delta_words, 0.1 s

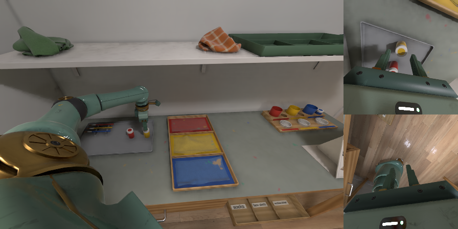R 408 486 -32, 4 100 4, 75 0 -66, 30. L -155 527 551, 0 100 0, 16 0 -99, 54. Base. Head 41 39. Camera 629, 0 63 78, 100 0 0

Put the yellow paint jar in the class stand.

R right 0 L left 1 down 19 near 3 B500500500
